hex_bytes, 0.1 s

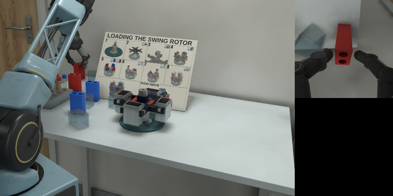R -331 430 1583, 18 92 34, -88 0 47, 42, tips 0 -34 176, 30 125 157, 0 31 178, -30 122 159. Base. Camera 514, 1 36 93, 100 -3 0

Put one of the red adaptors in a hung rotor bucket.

800800800800800800D32800800800800800800800800800800800800800800800
